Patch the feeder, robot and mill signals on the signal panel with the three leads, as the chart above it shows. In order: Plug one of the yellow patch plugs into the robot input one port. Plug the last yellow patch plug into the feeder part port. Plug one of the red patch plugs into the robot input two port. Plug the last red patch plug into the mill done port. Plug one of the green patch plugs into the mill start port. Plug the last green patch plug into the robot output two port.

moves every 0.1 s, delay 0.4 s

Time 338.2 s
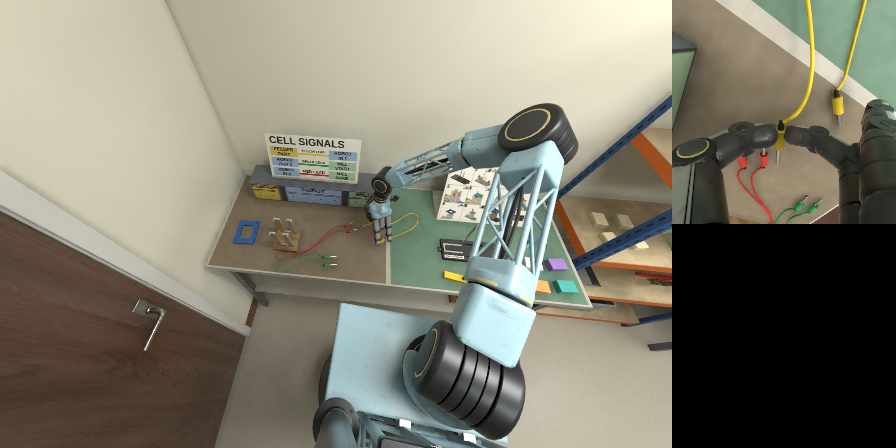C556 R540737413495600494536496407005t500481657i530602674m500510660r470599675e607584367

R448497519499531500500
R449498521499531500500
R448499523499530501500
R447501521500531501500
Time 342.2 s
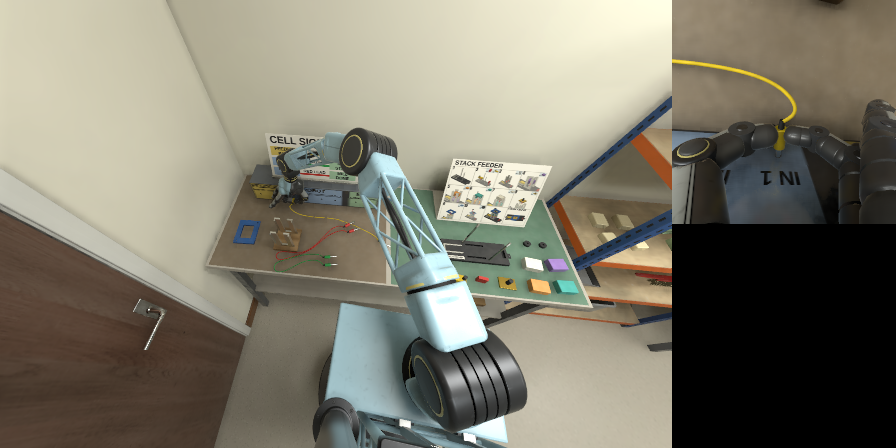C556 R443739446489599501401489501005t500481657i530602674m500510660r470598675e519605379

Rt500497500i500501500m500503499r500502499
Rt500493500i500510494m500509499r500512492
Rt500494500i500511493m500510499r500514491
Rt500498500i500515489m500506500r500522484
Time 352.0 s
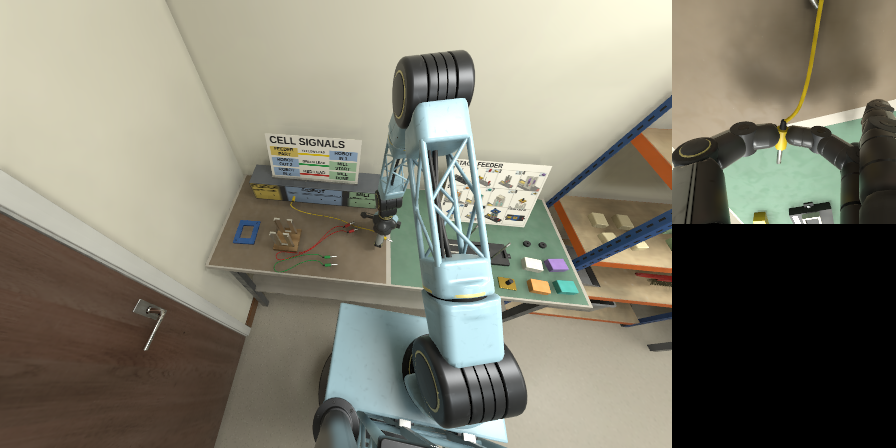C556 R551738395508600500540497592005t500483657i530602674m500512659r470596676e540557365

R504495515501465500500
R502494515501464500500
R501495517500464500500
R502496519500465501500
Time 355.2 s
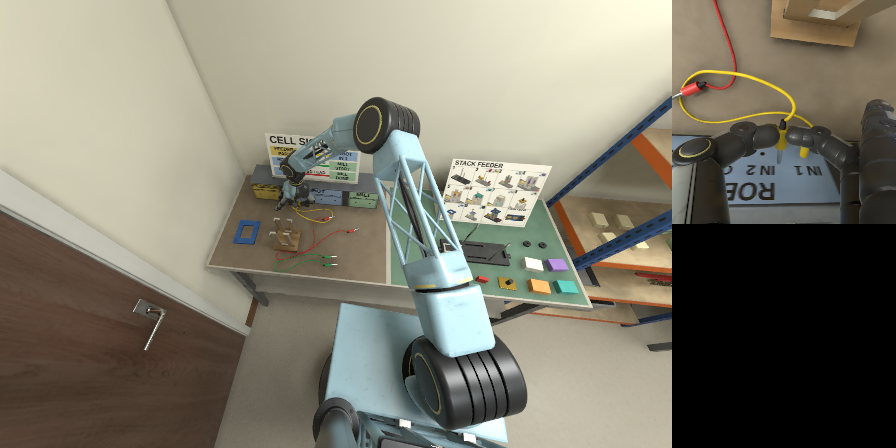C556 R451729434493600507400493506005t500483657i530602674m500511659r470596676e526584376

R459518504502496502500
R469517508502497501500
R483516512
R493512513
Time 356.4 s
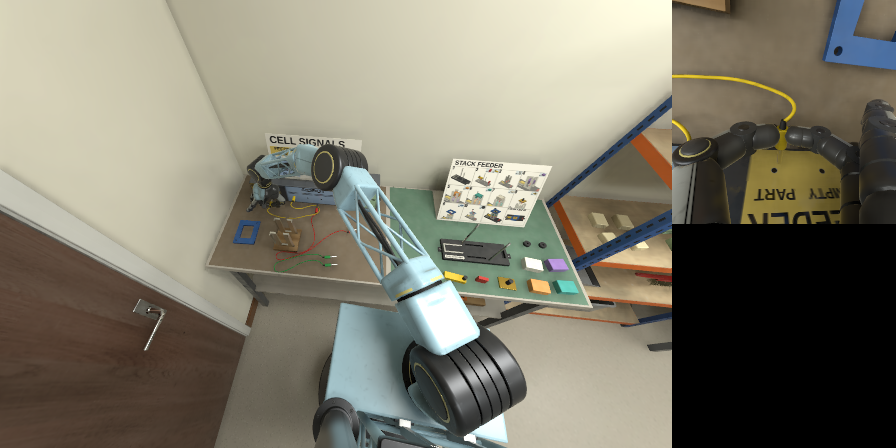C556 R416740441490599509401490500005t500483657i530602674m500511659r470595677e501612373

R504501510
R503501507
R502500506
R501500507
R501500509500499500500
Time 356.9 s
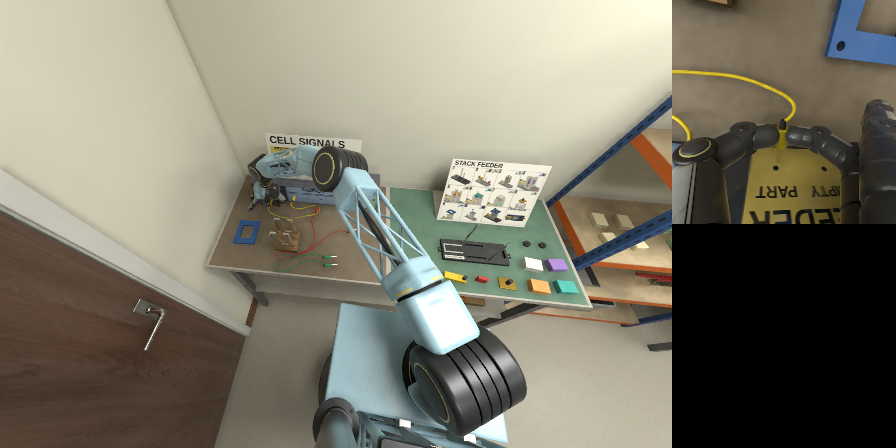C556 R416740443490599507401490500005t500483657i530602674m500511659r470595677e501614373

R500500510
R501500510500499500500
R501499510500498500500
R501499509
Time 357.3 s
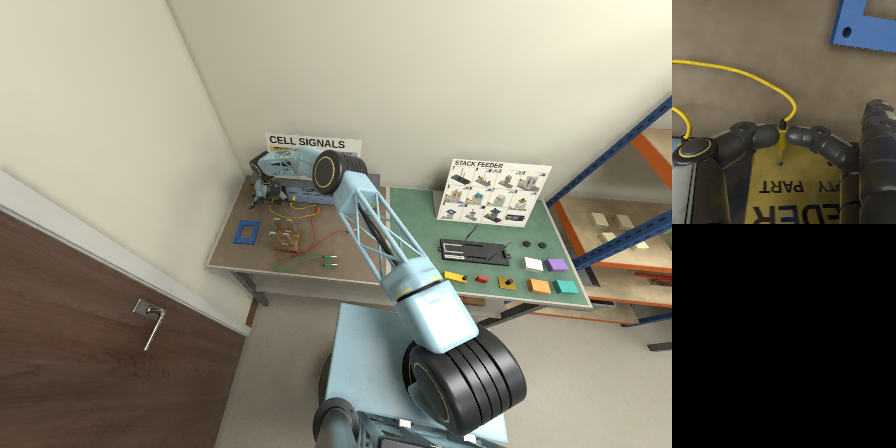C556 R417740445490599506401490501005t500483657i530602674m500511659r470595677e501617373

hold
hold
Rt500513492i500505497m500480488
Rt500505498i500502499m500492497
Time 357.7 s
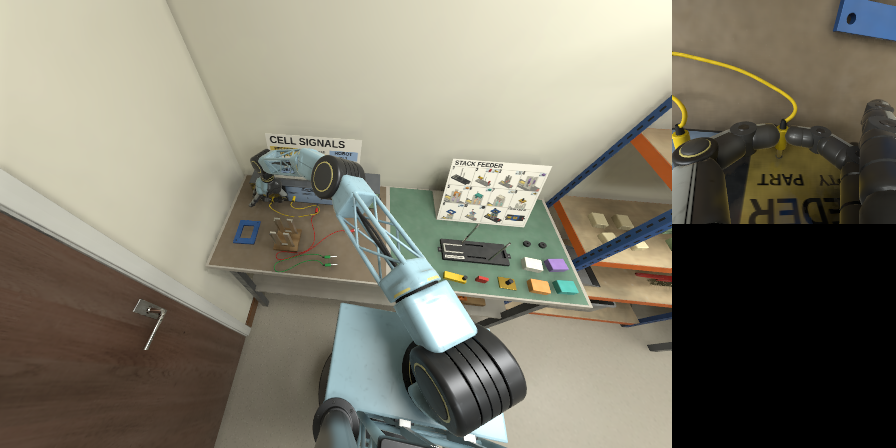C556 R417740449490599506401490499005t500483657i530602674m500511659r470595677e500621373

Rt500499500i500501500m500499500
R502500503i500499500m500500499
Rt500499499m500500499
Ri500497502m500500499
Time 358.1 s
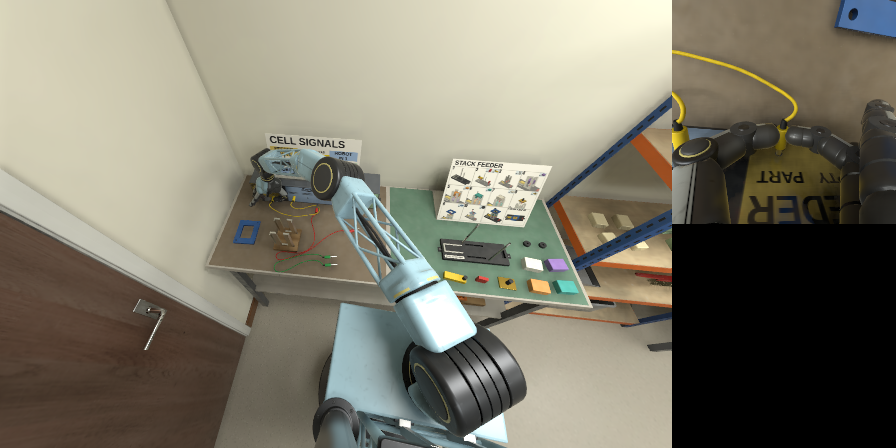C556 R417740450490599506401490499005t500483657i530602674m500511659r470595677e499622373

Rt500497500i500501500m500503500r500506497
Rt500494501i500510494m500507500r500513493
Rt500494501i500511493m500507500r500515492
Rt500498501i500515489r500524483
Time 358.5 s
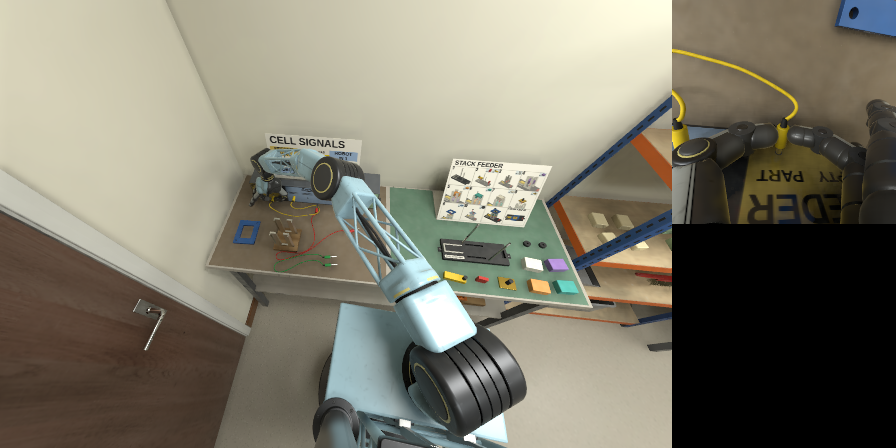C556 R417740450489599506401490498009t500481657i530601674m500514660r470595677e499622373

R501499501i500509493m500501500r500521484
R500499498i500507494r500517486
R500500494500500500500t500503500i500509492r500510491
R499501490501498500500t500501500r500501499
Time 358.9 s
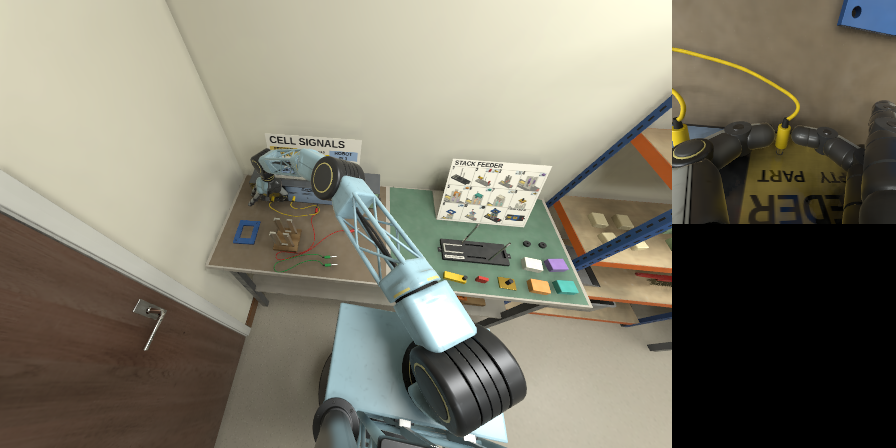C556 R417740450489599507401490498019t500477657i530609670m500519660r470606671e500622373

R499501487t500504499i500502498m500495498r500496504
R499500490501498500500t500501500i500502498m500499500r500496503
R499501494t500504501m500497501
Rm500497501
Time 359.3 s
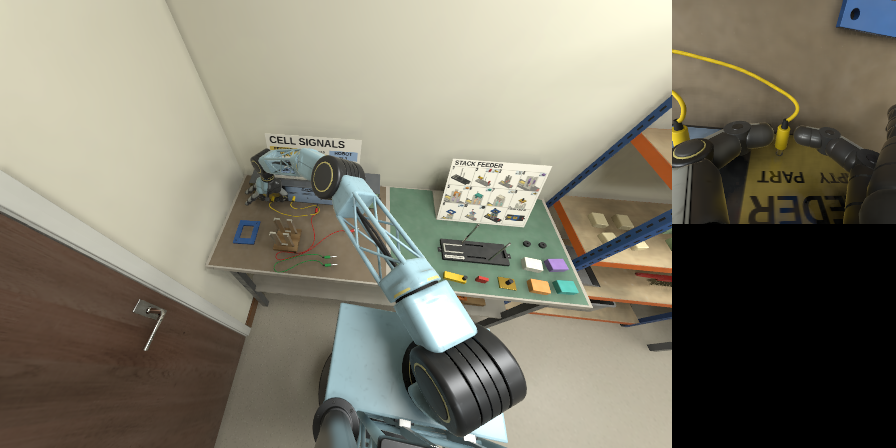C556 R417740449489599507401490498020t500477658i530620661m500521660r470628654e500621373

Rt500504500m500496501
Rt500502498i500499501m500496498r500504497
Rt500508495i500496504m500487493r500502499
Rt500502500i500501500m500498500r500505496
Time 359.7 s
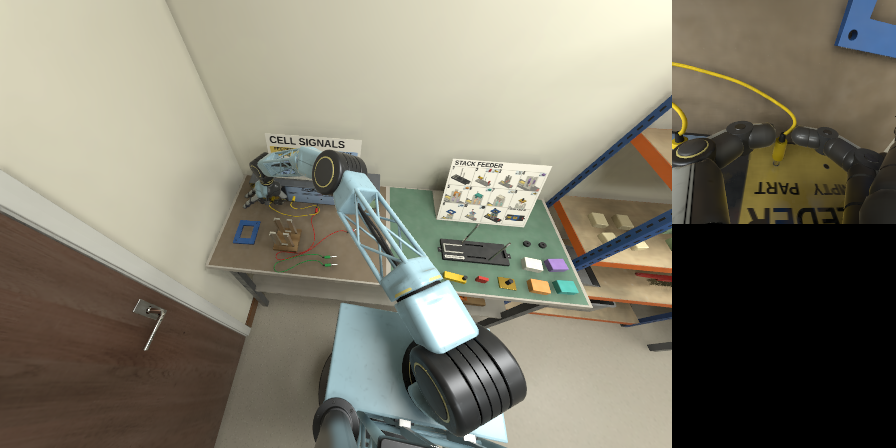C556 R417741445489599508401490495015t500480658i530624657m500518659r470622660e501617373

Rt500499501i500501499m500500501
Rt500506497i500497502m500489494r500499500
Rt500514492i500493506m500477485r500495504
Rt500518489i500492506m500473481r500492506
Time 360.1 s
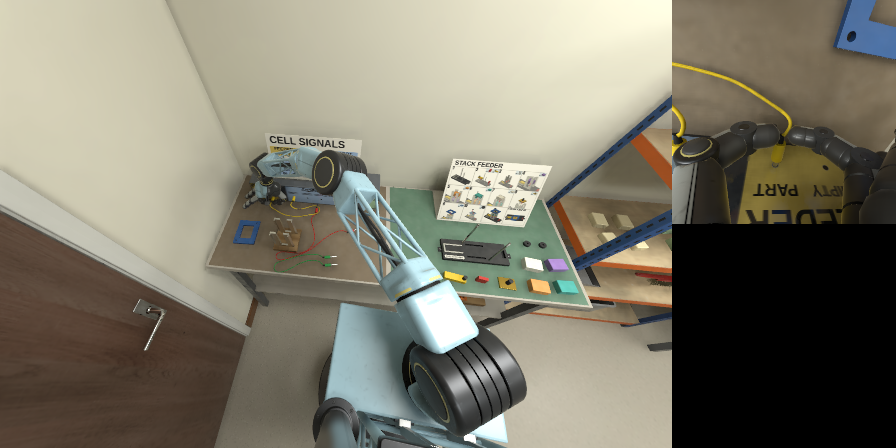C556 R417741445489599508401490495006t500484657i530623658m500513658r470622660e500617373

R501500503t500516491i500492506m500475482r500492506
R502499506i500492506m500475483r500492506
R502498509i500492505r500492505
R502498511t500515492i500492505m500473482r500492505
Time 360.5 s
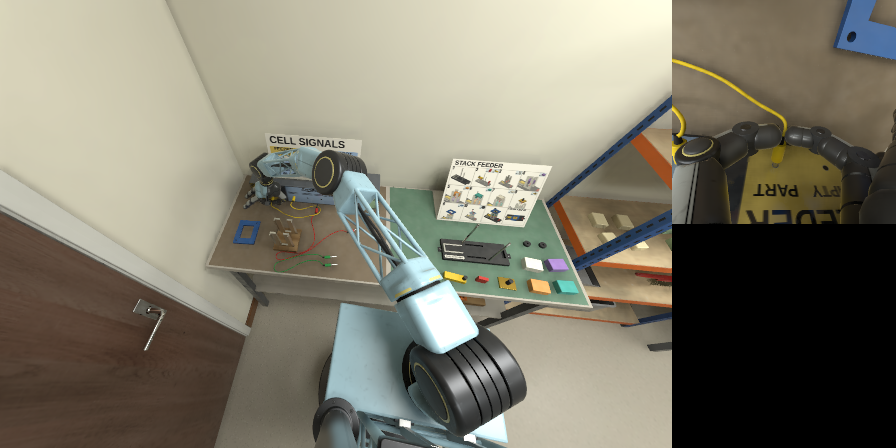C556 R417741445489599508401490495000t500487656i530620660m500510658r470621660e501617373

R502498513t500515491i500492505m500473481r500492505
R502498515t500516491i500492505r500492505
R502498515i500492504m500473480r500492505
R502498514i500494503r500492504
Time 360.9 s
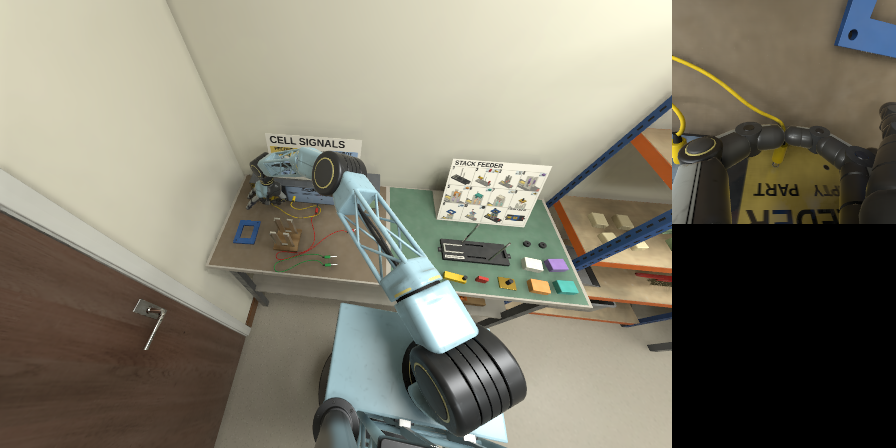C556 R417741446489599508401490495000t500488655i530610668m500510659r470611667e500618373

Ri500495502
hold
Ri500497501r500498501
R503498513
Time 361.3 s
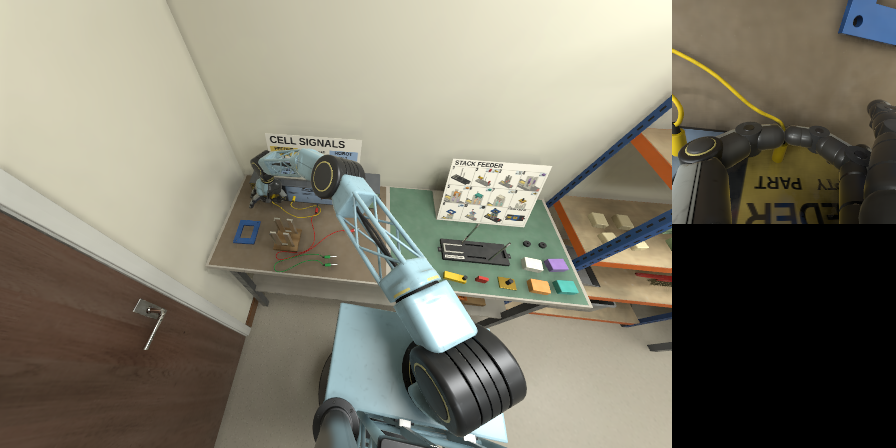C556 R417741449489599507401490495000t500489656i530600674m500510659r470601673e499621373

R503498513m500473481
R501498508t500510494i500508497m500481487r500507496
R501498504t500497500i500520489m500497496r500519490e503502502
R501498503t500489503i500522487m500510500r500522487
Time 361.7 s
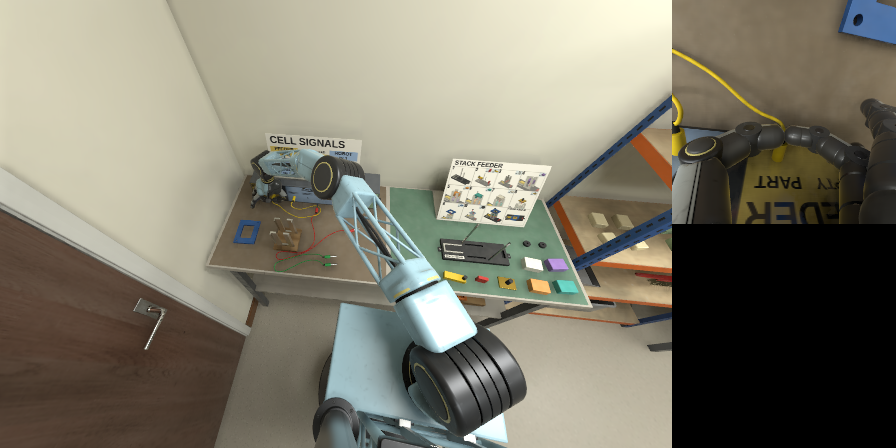C556 R417741449489599508401490495000t500488655i530595676m500510659r470596676e499621373

R502498503t500487503i500516489m500512500r500520486
R502498500t500488503i500512490m500511501r500512490
R500498496t500494501i500505495m500505501
R498490491t500499500i500508493m500501501r500503497
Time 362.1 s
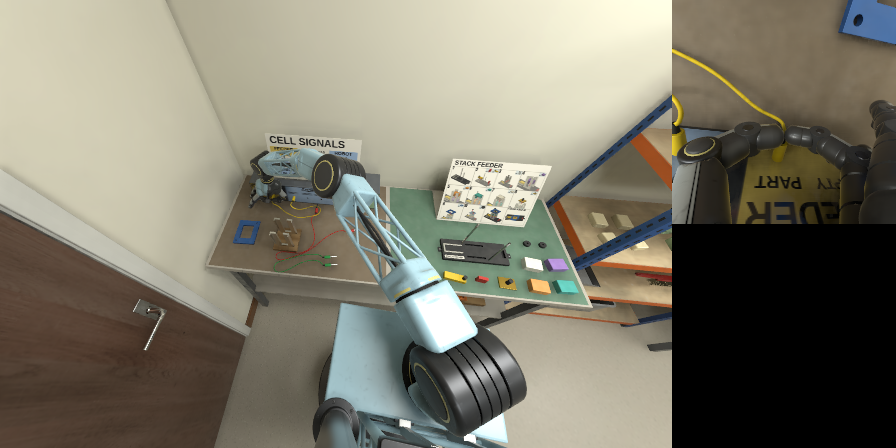C556 R417740448489599508401490495002t500487656i530608669m500512659r470609669e500620373

R500481488i500508493r500504496
R509477488500499500500i500505496m500499500
R521477490501498500500
R535480494501497499500
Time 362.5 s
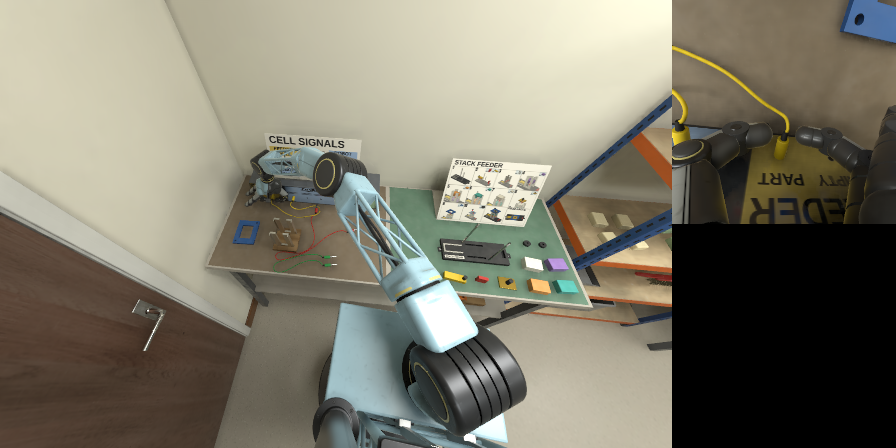C556 R417740448489599508401490495024t500475658i530619662m500523660r470622660e501619373

R544482494500497499500
R548488493500497499500
R549494491501496499500e536471505
R549503491501496498500
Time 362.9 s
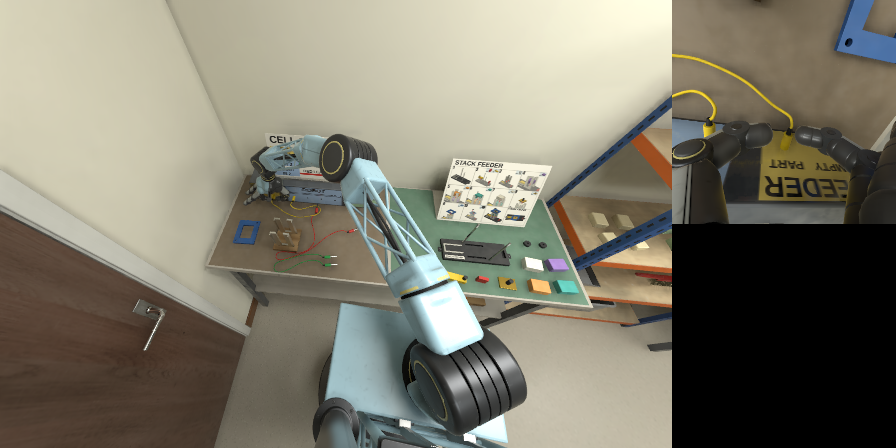C556 R422731443489599509401490493023t500476658i530624657m500522660r470622660e506606374

R549510492500496498500
R548517494500497499500
R547521495501497499500
R543523496501497499500
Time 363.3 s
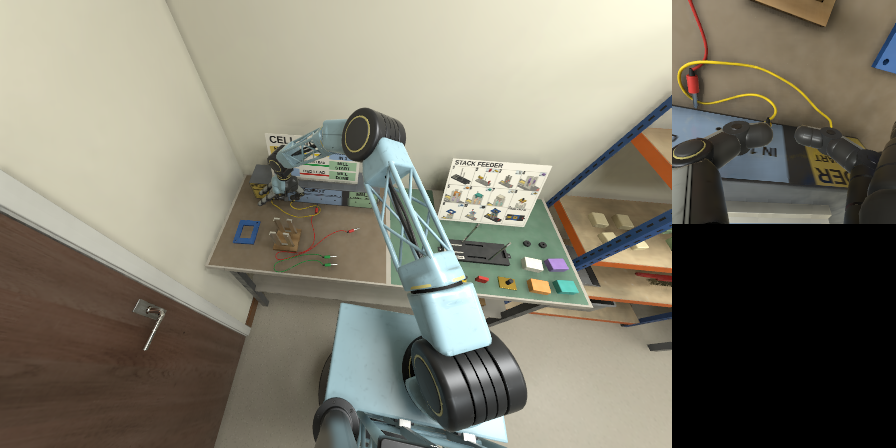C556 R442727441490599511401491487023t500476658i530624657m500522660r470622660e520591376

R536521497501497499500
R527516498500498499500
R519510498500498499500
R510504499
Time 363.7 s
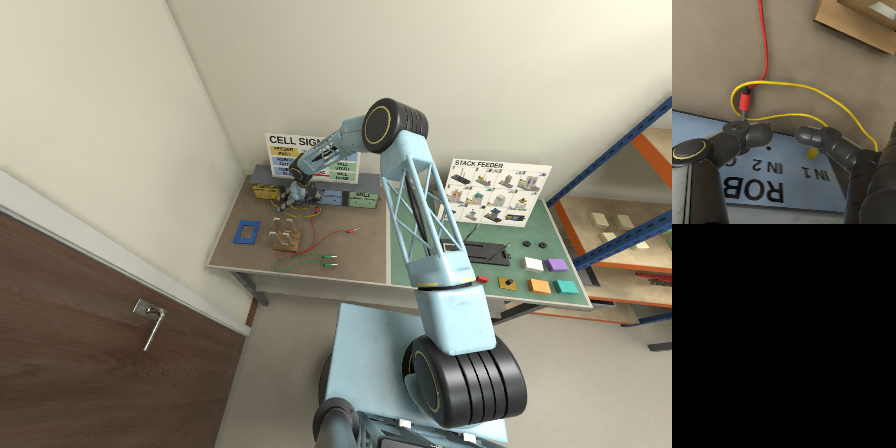C556 R462734438491599512402493482023t500476658i530624657m500522660r470622660e531586377

hold
hold
hold
R499506501501501499500
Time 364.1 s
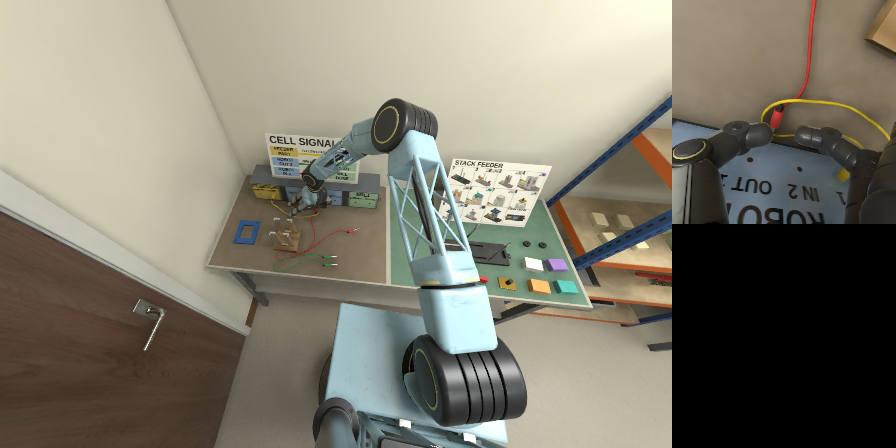C556 R472740437491599512402494479023t500476658i530624657m500522660r470622660e537587378

R497511502501501498500
R496515501500500497500
R497515501500500498500
R497513499
R494509498
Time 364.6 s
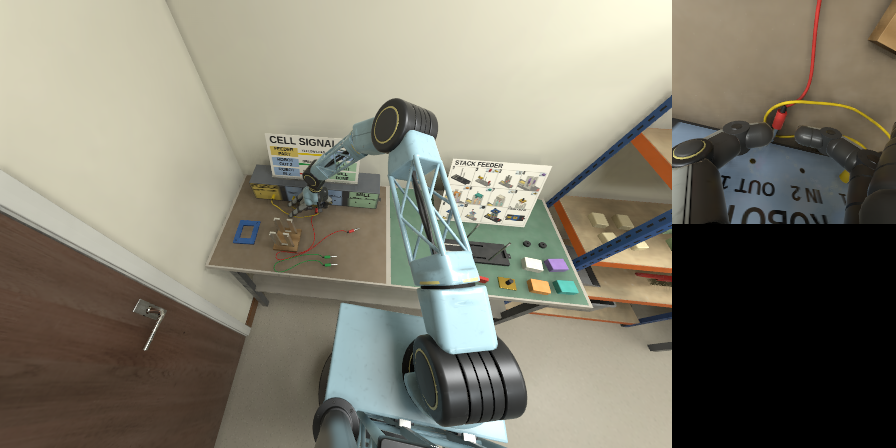C556 R472741438492599513402495479023t500476658i530624657m500522660r470622660e536587379

R489505496r500504495
R487502496r500505495e492503499
R485500497r500506494e492503499
R486499498r500505495e491503499
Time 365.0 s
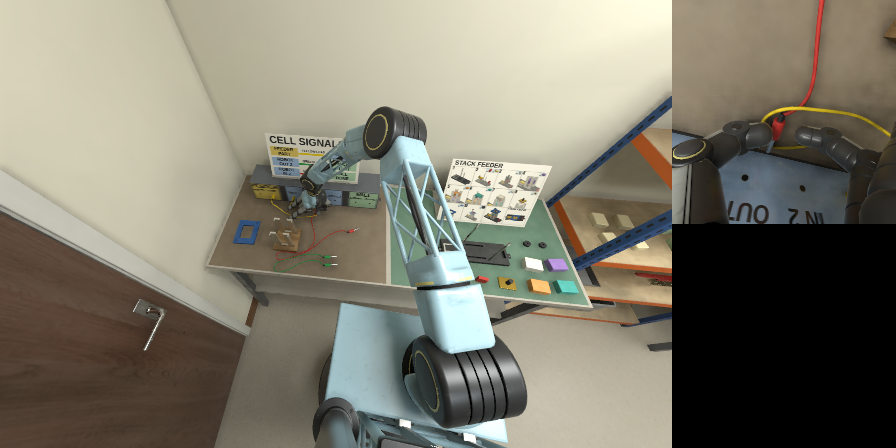C556 R471747438495599513402497480023t500476658i530624657m500522660r470622659e532592379

R489496499r500503497e494499498
R495492499r500502498e497495498
R500490500r500502498e502493499
R503491501
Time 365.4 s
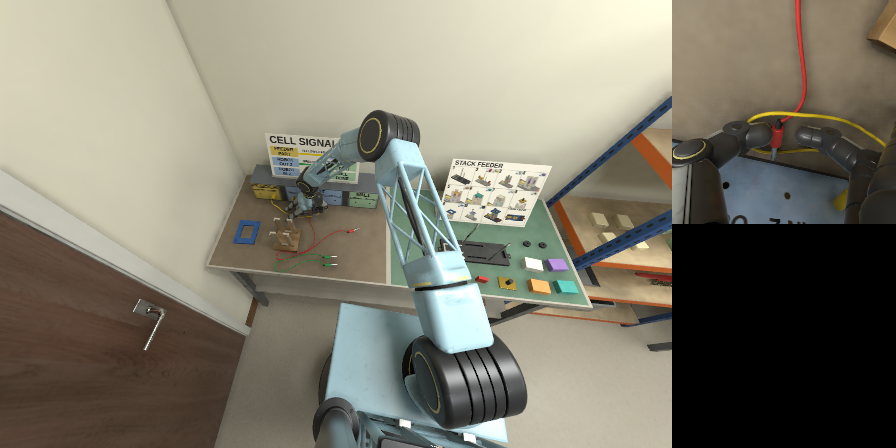C556 R466749437495599513402497480023t500476658i530624657m500522660r470623659e529594379

hold
R501499500
hold
R500499499
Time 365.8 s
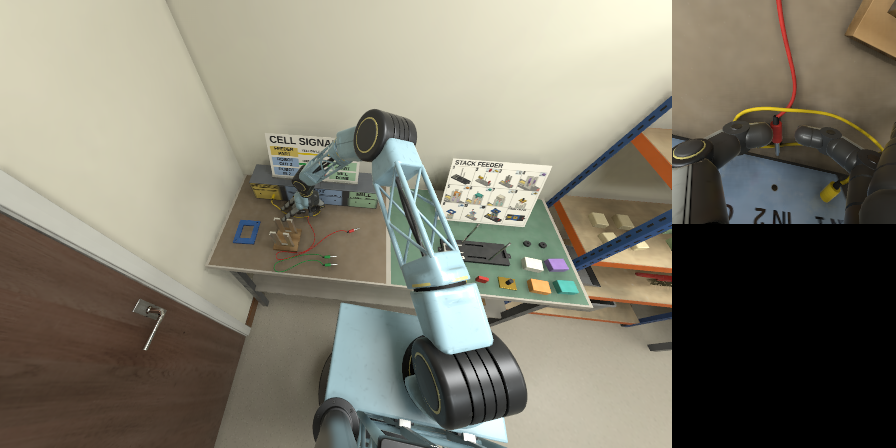C556 R463746436495599513402498480023t500476658i530624657m500522660r470622660e527592378

R500500499500499500500
R501502501500496500500
R502504502499492501500
R503506502498489501500
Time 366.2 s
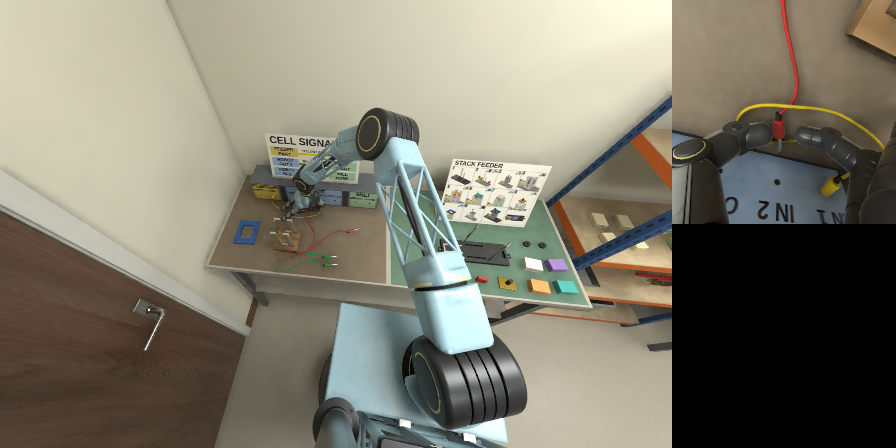C556 R464745437495599513402498480023t500476658i530624657m500522660r470622660e528591378

R504508503498488502500
R502509502499491501500
R502509500t500502500m500498500
R499505499t500505500m500495500
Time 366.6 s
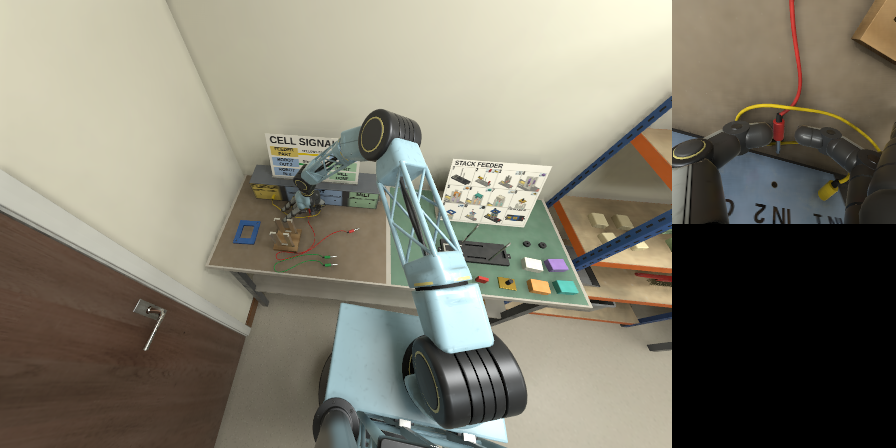C556 R464746437493599512404497472023t500476658i530624657m500522660r470622660e530593379

R500503500500499501500m500495500
R501503500500500501500t500504500m500495500
R501503500t500503500m500495500
R499502499500501500500t500502501m500495500
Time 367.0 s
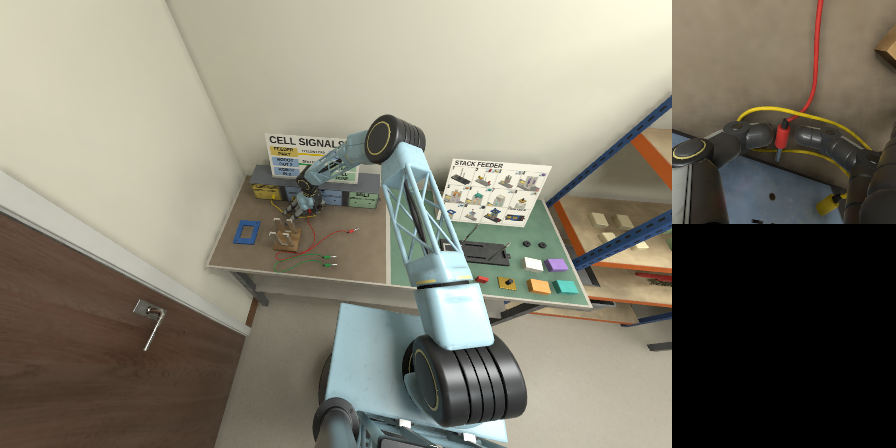C556 R465749437492599509407496462021t500477658i530624657m500521660r470621660e535598381

R499502499500501500500t500498501m500499500
Rt500506497i500498502m500488494r500501499
R500501499t500513493i500495505m500478486r500498502
R500498499t500518490i500492506m500472480r500494505
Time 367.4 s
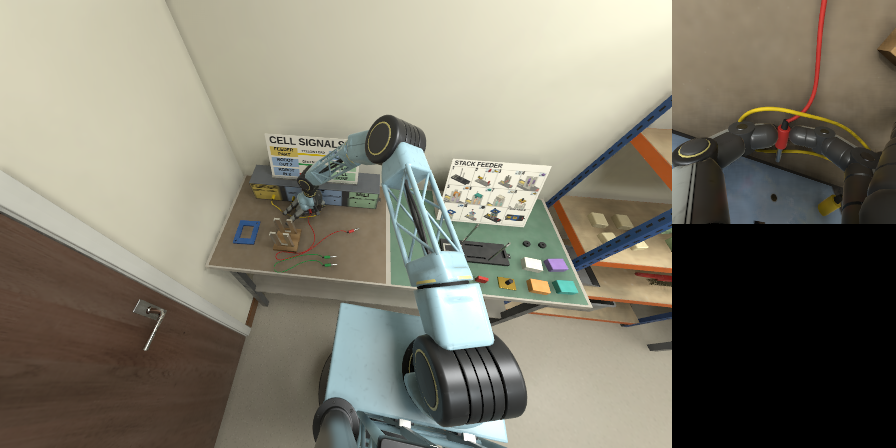C556 R465750438491599510407495462010t500481657i530624657m500515660r470621660e535598381

R500495500t500518490i500492506m500473481r500492506
R500489500i500492506m500473481r500492506
R500484499t500518489i500492505m500472481r500494504
R500479498i500492505r500494504
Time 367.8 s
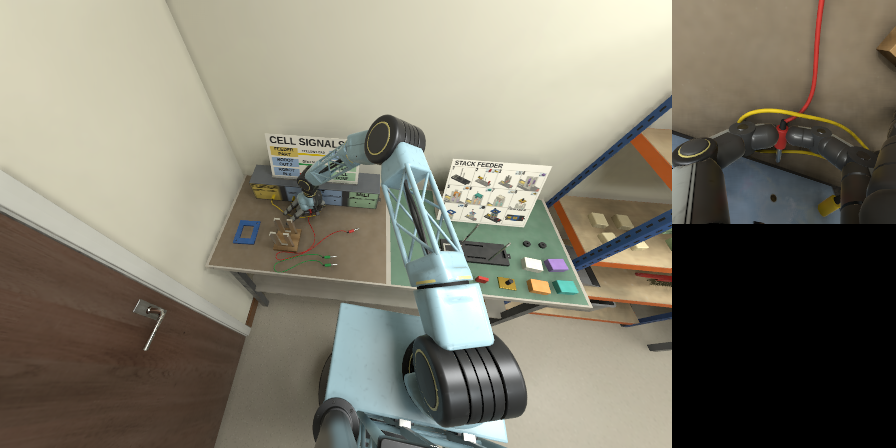C556 R465750437491599510407495463006t500482657i530621660m500512659r470619662e535598381

R500479498i500492505r500494504
R500482500i500492505r500494504
R500486500i500492505
R500492500i500493504r500498501
